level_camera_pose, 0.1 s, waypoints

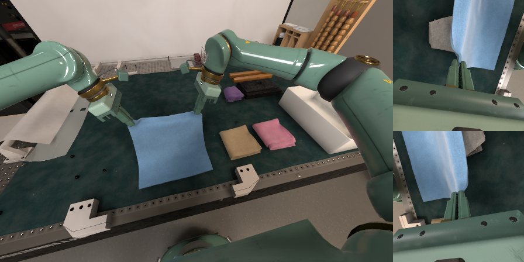R 3 326 377, -32 94 -11, -26 3 97, 3. L -229 326 317, 32 94 5, 24 -3 -97, 4. Base. Camera 1288, 0 76 65, 100 0 0
R501582344468594489474503597003 L443581329532594505524497403004 B500500500

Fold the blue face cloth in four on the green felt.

R500586349469594489474503597002 L442586334532594505524497403001 B500501500
